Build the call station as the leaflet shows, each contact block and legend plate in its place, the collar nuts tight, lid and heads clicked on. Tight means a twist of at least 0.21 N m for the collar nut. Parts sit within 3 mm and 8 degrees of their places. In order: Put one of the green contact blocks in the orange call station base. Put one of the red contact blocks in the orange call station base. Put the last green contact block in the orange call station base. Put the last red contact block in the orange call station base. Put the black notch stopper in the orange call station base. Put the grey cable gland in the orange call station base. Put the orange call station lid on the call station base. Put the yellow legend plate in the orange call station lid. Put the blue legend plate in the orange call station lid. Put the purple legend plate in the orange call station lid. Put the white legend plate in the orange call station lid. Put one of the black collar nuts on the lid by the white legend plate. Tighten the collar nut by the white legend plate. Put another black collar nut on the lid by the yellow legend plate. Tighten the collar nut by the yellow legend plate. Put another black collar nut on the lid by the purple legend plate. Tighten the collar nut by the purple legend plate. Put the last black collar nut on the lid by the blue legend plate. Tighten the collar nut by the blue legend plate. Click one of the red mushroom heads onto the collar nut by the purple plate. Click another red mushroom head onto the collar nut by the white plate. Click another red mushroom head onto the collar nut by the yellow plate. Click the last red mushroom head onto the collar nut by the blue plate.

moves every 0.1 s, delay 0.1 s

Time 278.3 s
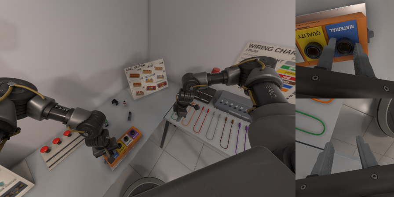C545 R554651354500600500493500400040e606554341 L449662301501600500410501457031e400556308

hold
hold
L499501500500500500510
L499501500500500500509
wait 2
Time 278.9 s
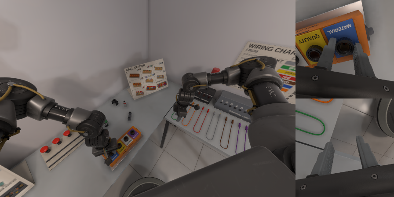C545 R554651354500600500493500400040e606554340 L449662301501600500405501469035e400555308

L500500500500487500500
Re500500501 L500499500500465500500e501500500
L500499500500449500500
L500500500500443500500
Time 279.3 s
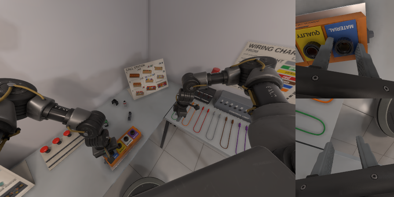C545 R554651354500600500493500400040e606554340 L449662301501600500414501449040e400556308

L500500500500443500500
L500500500500443500500
L500500500500442500500e498502500
L500500500500442500500
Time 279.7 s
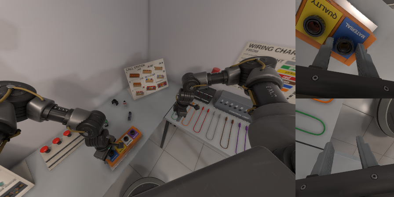C545 R554651354500600500493500400040e606554340 L449662301500600500479500402040e398558307

L500500500500443500500
L500500499500442500500
L500500499500442500500
L500500500500443500500e500504499
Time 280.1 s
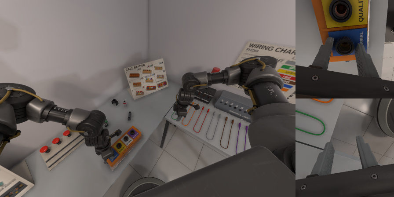C545 R554651354500600500493500400040e606554340 L448662301500600500550500413040e397560307

L500500500500442500500
L501500500500442500500
L500500500500443500500
L499500500500442501500e499503500
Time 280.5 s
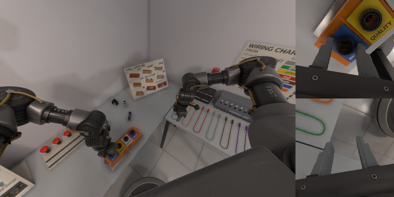C545 R554651354500600500493500400040e606554340 L449662301500600500599500488040e396562306

L500499500500442501500
L500499500500443500500
L500500500500442500500e498505498
L500500500500443500500
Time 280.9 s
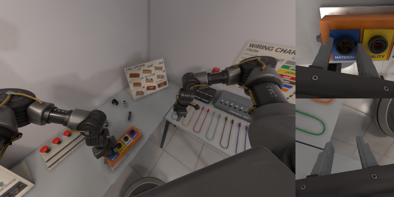C545 R554651354500600500493500400040e606554340 L449662301500600500576500565040e395564306

L500500500500443500500
L500500499500442500500e499503499
L500500500500442500500
L500500500500443500500
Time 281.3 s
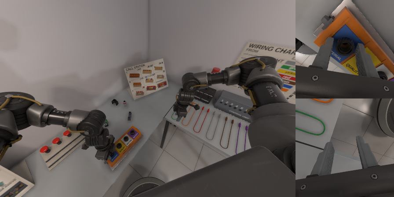C545 R554651354500600500493500400040e606554340 L449662301500600499502501600040e394566305

L500500500500442500500
L500500499500442500500e499503499
L500500500500455500500
L500500500500477500500
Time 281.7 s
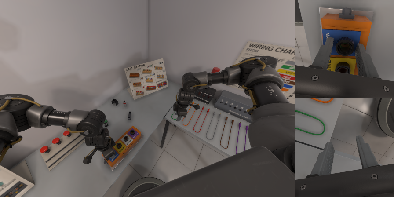C545 R554651354500600500493500400040e606554340 L449662301500600500428501570040e394568304

hold
hold
hold
L500499500500500500460
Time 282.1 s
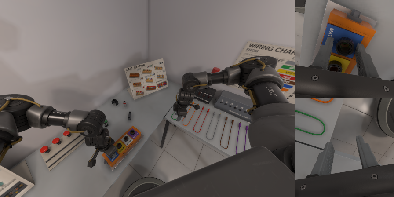C545 R554651354500600500493500400040e606554340 L449662301500600500416501554040e393568304

hold
hold
hold
L500500500500513500500
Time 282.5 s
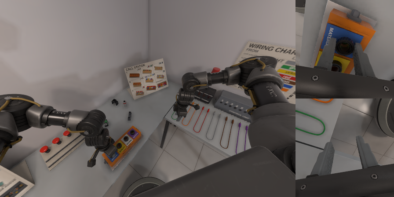C545 R554651354500600500493500400040e606554340 L449662301500600500416501553031e393568304

L500500500500535500500
L500500500500551500500
L500500500500556500500e503495502
L500500499500557500500
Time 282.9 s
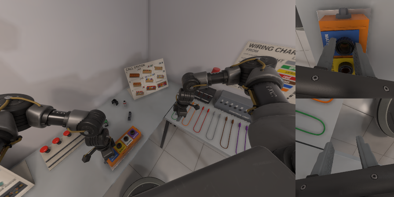C545 R554651354500600500493500400040e606554340 L449662301500600499453501588031e394567304

L500500499500558500500
L500500499500558500500e504495502
L500500499500558500500
L500500499500558500500
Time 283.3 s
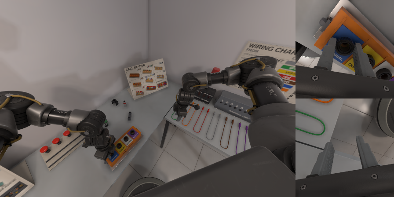C545 R554651354500600500493500400040e606554340 L449662301500600500533500594031e395565305

L500500499500558500500e503495502
L500500499500558500500
L500500499500558500500
L500500499500558500500e503494502
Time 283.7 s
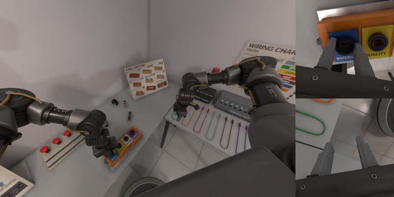C545 R554651354500600500493500400040e606554340 L449662301500600500588500548031e396563306

L500500499500558500500
L500500499500558500500
L500500499500557500500
L499500499500558500500e503495501
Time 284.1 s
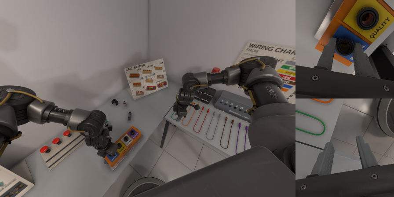C545 R554651354500600500493500400040e606554340 L449662301500600500591500458031e397561307

L499500499500558500500
L499500499500558500500
L499500499500558500500e502493502
L499500499500558500500
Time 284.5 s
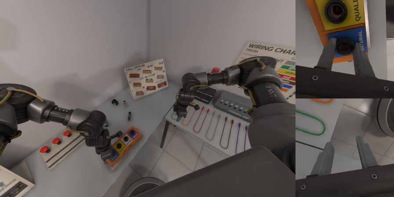C545 R554651354500600500493500400040e606554340 L449662301500600500540500408031e397560307

L499500499500558500500
L499500499500558500500
Re500500501 L499500499500558500500e504494502
L499500499500545500500
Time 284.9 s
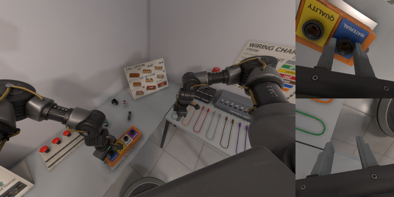C545 R554650354500600500493500400040e606554340 L449661301501600500450500413031e399557308

L499500500500524500500
hold
hold
hold
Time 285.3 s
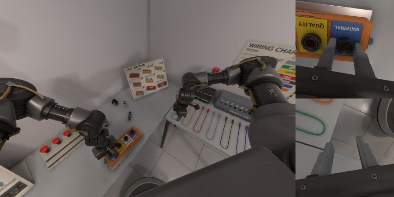C545 R554651354500600500493500400040e606554340 L449662301501600500426500433031e399556308

L499500500500500500510
L499500500500500500509
hold
hold
L501500500500487500500
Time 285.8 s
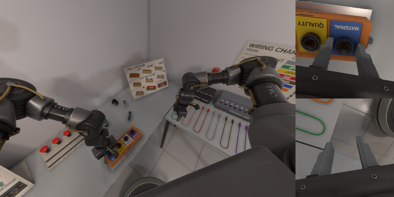C545 R554651354500600500493500400040e607554340 L449662301501600500426500433040e399556308

L501500499500465500500
L500500499500449500500
L499500500500443500500e499505498
L500500500500442500500
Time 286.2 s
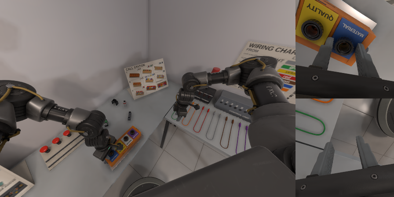C545 R554651354500600500493500400040e606554340 L449662301500600500469500405040e398557308

L500500500501442500500
L500500500500442500500e498504499
L500500500500443500500
L500500500500443500500
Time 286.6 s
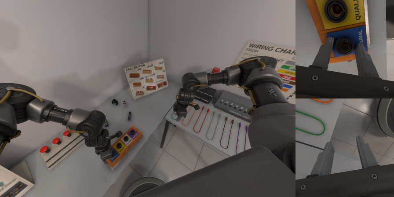C545 R554651354500600500493500400040e606554340 L449662301500600500550500413040e397559307

L500500500500443500500
L500500500500442500500e500504499
L500500500500443500500
L500500500500442500500
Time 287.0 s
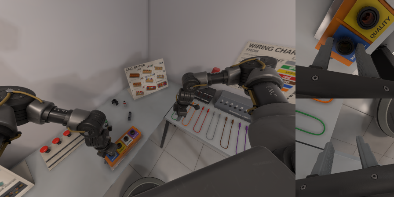C545 R554651354500600500493500400040e607554340 L449662301500600500598500478040e397562307

L500500500500442500500
L500500500500442500500e500504499
L499500499500442501500
L500500499500442500500
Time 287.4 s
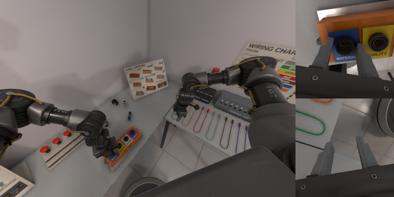C545 R554651354500600500493500400040e606554340 L449662301500600500582500557040e396564306

L501500500500443500500
L500500500500442500500e499504499
L500500500500442500500
L500499500500442500500
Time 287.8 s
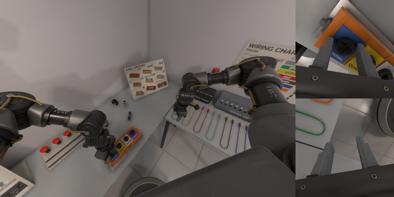C545 R554651354500600500493500400040e606554340 L449662301500600500513500599040e395566305

L500499500500442500500e499502499
L500500499500443500500
L500500500500443500500
L500500500500455500500
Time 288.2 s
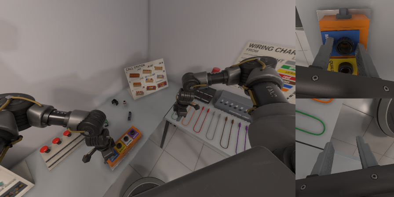C545 R554651354500600500493500400040e606554340 L449662301500600500436500577040e394567305

L500500500500476500500
hold
hold
hold
